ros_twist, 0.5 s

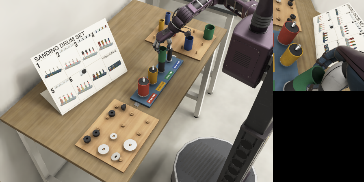R 436 52 155, 1 0 -100, 57 82 1, 30, tips 13 17 104, 20 60 105, 5 60 105, -9 35 48, -19 34 44. Base. Camera -213 974 1107, 44 -50 -74, -75 -66 0

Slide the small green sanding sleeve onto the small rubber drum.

twist: {linear: {x: -0.001, y: 0.001, z: -0.103}, angular: {x: 0.00, y: 0.00, z: 0.00}}
gripper: {position: 0.015}
thumb: {thumb_x: -0.001, thumb_y: -0.012, thumb_z: 0.006}
index: {index_x: 0.001, index_y: 0.005, index_z: 0.002}
middle: {middle_x: 0.000, middle_y: 0.007, middle_z: 0.004}
ring: {ring_x: -0.001, ring_y: 0.002, ring_z: 0.000}
little: {little_x: 0.000, little_y: 0.002, little_z: -0.002}
cmd_vel: {linear: {x: 0.000, y: 0.000}, angular: {z: 0.000}}
